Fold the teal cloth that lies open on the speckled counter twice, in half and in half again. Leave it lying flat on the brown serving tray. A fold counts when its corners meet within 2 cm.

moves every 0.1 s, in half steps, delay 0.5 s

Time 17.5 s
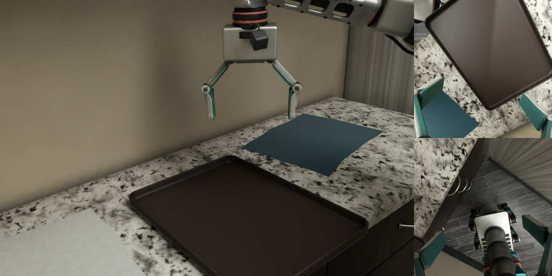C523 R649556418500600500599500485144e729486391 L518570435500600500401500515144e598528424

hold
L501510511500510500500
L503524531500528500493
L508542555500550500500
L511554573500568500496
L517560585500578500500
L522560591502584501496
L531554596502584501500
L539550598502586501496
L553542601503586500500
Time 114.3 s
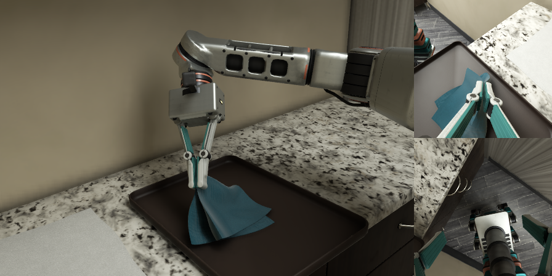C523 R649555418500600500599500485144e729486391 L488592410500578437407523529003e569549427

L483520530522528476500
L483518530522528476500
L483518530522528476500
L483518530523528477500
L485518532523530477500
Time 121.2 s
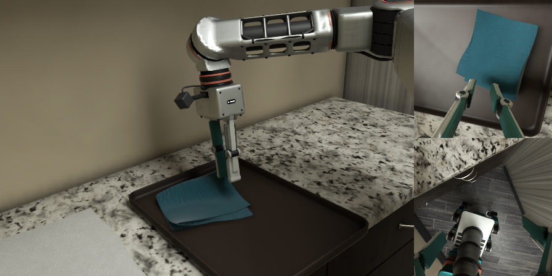C523 R649556418500600500592500538144e729486391 L506599433509598483452519586032e582530427

L498514503
L494518508
L492516514
L488514518
L488512521
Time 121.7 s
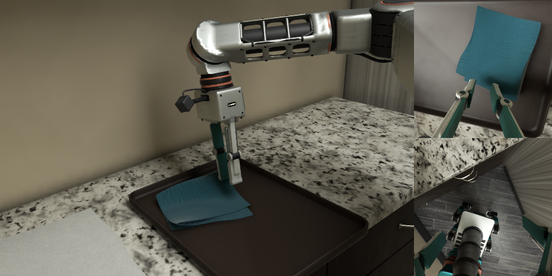C523 R649555418500600500592500538144e729486391 L506600434510598483452520586032e582530427

L488512521
L488512521
L489512520
L489510520
L492506514
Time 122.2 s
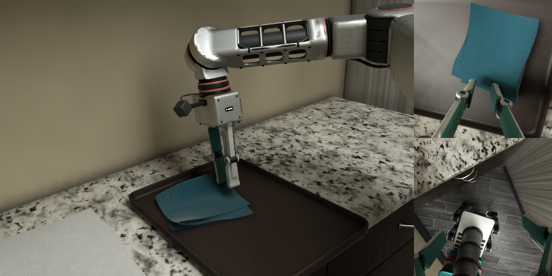C523 R649555418500600500592500538144e729486391 L504603437510598483452520586032e579533428

L493504509
hold
hold
L499500502
hold
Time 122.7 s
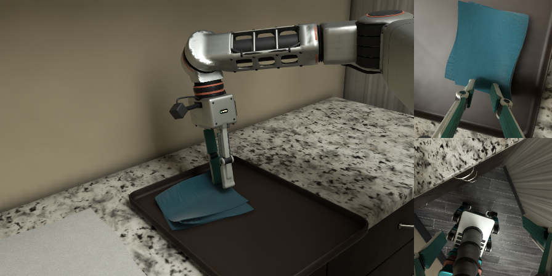C523 R649555418500600500592500538144e729486391 L502605441510598483452520586032e576535428

hold
hold
L500474500
L501450498503500500538
L509444492514500498500
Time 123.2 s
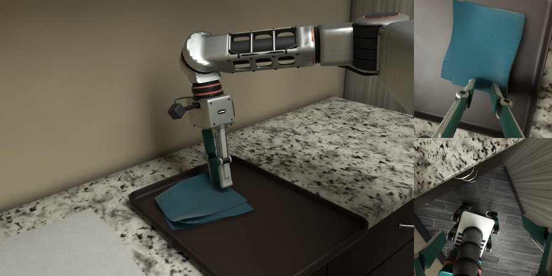C523 R649555418500600500592500538144e729486391 L501606442510598483452520586032e575535428

L518462484525500497540
L522484479537500496540
L523500480537502496540
L518516487527500496540
L512528494512500497540
L506532499504500498528e499514502
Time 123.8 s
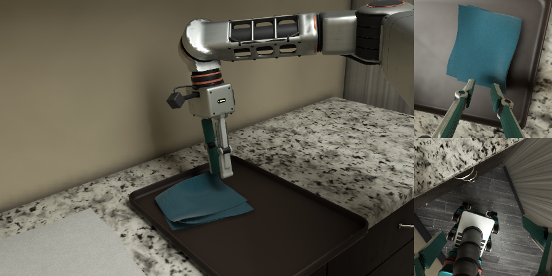C523 R650555418500600500592500538144e729486391 L502598440511599490452514587056e577528428

L502530501e499514502
L500520500
hold
hold
hold
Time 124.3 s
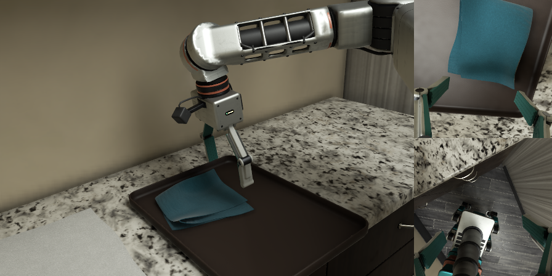C523 R649556418500600500592500538144e729486391 L506602438513599507453500588141e581527427

L506506489499500502503
L512514482
L512520482
L507522491
L499522502
L495524509
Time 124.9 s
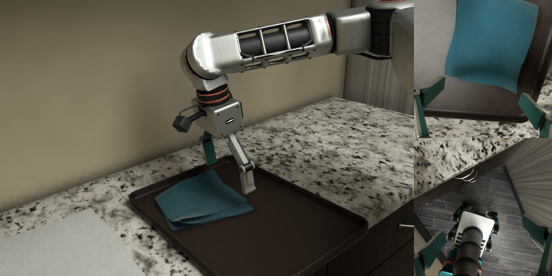C523 R649555418500600500592500538144e729486391 L506604437513599507453500588141e581528427

L493524512
L493524512
L493520509
L496516505
L498512503
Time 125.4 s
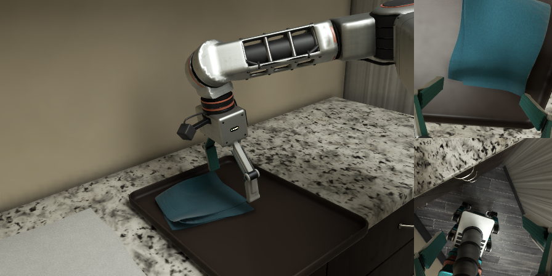C523 R649555418500600500592500538144e729486391 L507608436513599507453500588144e582531427

L499510502
hold
L500504500
hold
hold
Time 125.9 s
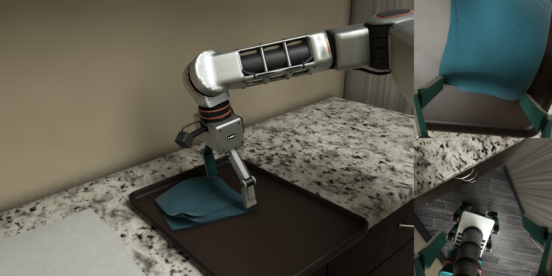C523 R649555418500600500592500538144e729486391 L506613438513599507453500588144e581535428

hold
L501502498501500498495
L502500497501502498490
L502498494500502500490
L504500495500502500490
L504504495
L504502495500500500494
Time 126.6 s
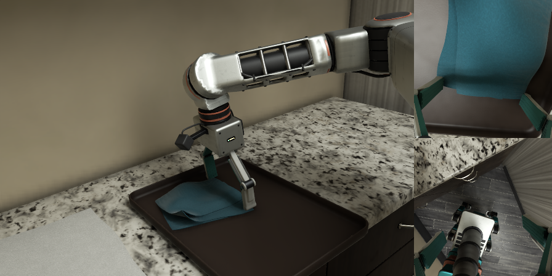C523 R650555418500600500592500538144e729486391 L506613438513599507453500588144e581536428

L504502495
L504504495500502500500
hold
L502504497
hold
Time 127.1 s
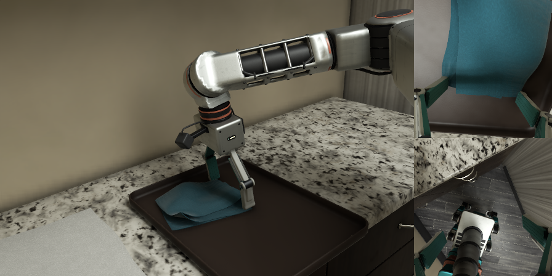C523 R650556418500600500592500538144e729486391 L506612437513599507454500589130e581534428

hold
hold
L497504500500496500504
L494506501500492500507
L492506501500490500500
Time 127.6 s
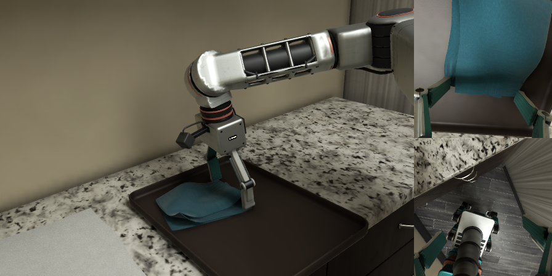C523 R650555418500600500592500538144e729486391 L507612436513599507455500589127e582534428

L492506501501488498504
L492506501501488498500
L493504502500490500500
L496504502500494500500
hold
hold
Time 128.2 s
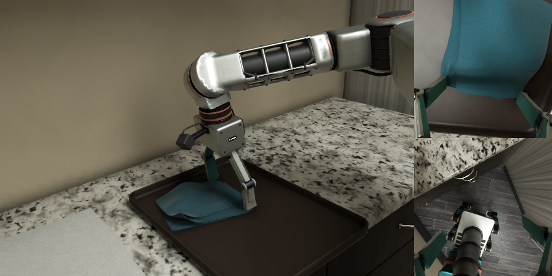C523 R650555418500600500592500538144e729486391 L506613436513599508449500586139e581535428

hold
L500488500
L500472500500500500490
L498450499500500500490
L499436502500500500460
L498444512499498502460
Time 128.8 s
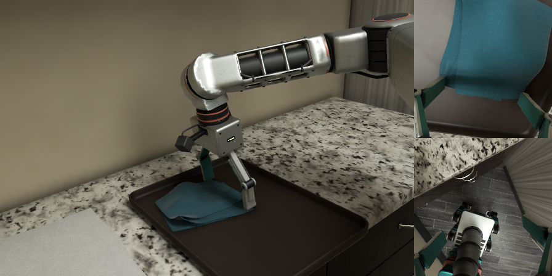C523 R650555418500600500592500538144e729486391 L505613436513599508446500584139e580536428

L498460524498496503460
L498478534496496505460
L498488537496496505460
L500496538496496505460
L501504534498496503460
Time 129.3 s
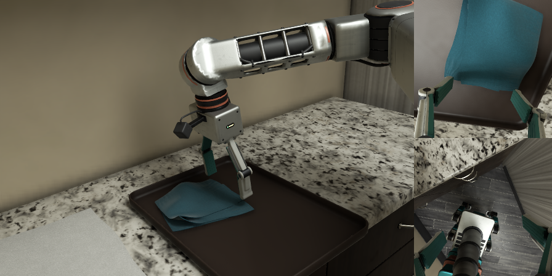C523 R650555418500600500592500538144e729486391 L505602437512599508446500584092e580529428

L500516523500498503471
L501526511
L500534503
L500534500500500500500
L500526500
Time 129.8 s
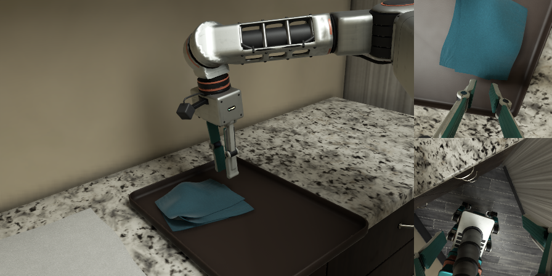C523 R649555418500600500592500538144e729486391 L505600445509599505443501582004e582531427

hold
hold
hold
L500506500e500498500
L498512499
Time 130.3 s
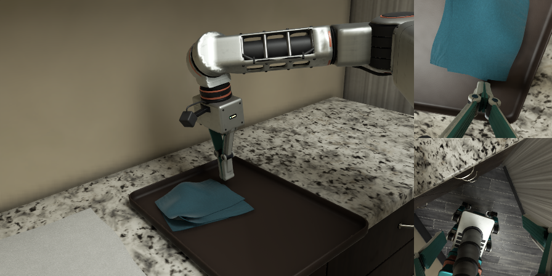C523 R649556418500600500592500538144e729486391 L505607446508599506443500582000e582536428

L498516499
L500514500
L499510502
L499506504
L495504506
L491504511
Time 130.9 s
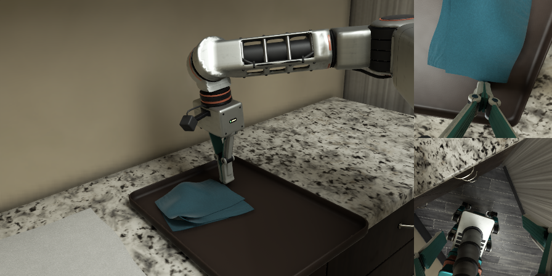C523 R649555418500600500592500538144e729486391 L505608446508599506443500582000e582537428

L489504514
L490504515
L490504515
L490504515
L493504512
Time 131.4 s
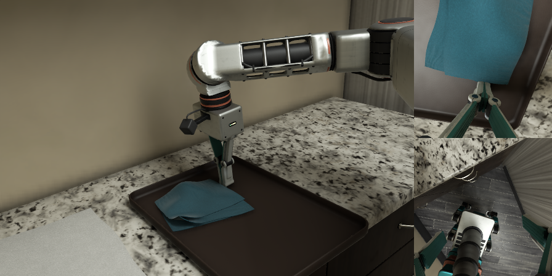C523 R650555418500600500592500538144e729486391 L504609447508600506443500582000e581538428

hold
hold
hold
L500488500
L501474498500500500536
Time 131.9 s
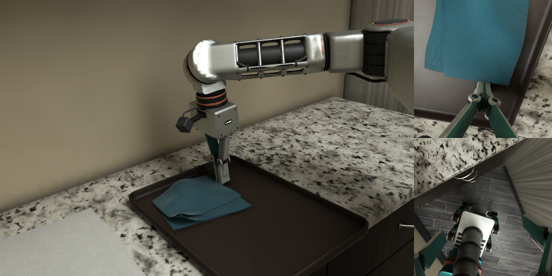C523 R650555418500600500592500538144e729486391 L502609450508600506443500582000e579538428

L508464483500506500500
L516466467500512500540
L522480453500516500540
L524494450500518500540
L525506453500516500540
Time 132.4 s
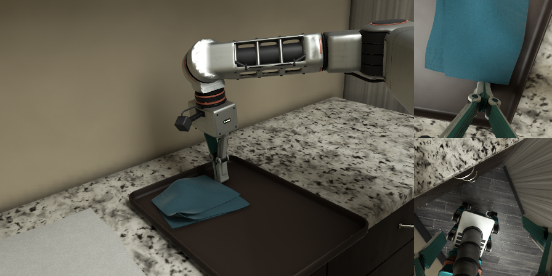C523 R649556418500600500592500538144e729486391 L502607450508599506443500582000e579537428

L524512457498516499540
L515518471498510499518
L507524485
L502522497
hold
